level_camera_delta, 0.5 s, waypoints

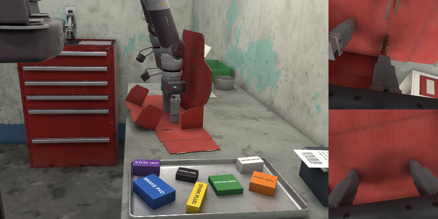R 31 344 970, 0 100 0, -23 0 97, 94. L 27 278 1102, 22 97 5, -24 0 97, 0. Base. Camera 358, 1 32 95, 100 -3 0

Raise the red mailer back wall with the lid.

R500485497500500500501 L496505499500500501503 B500500500
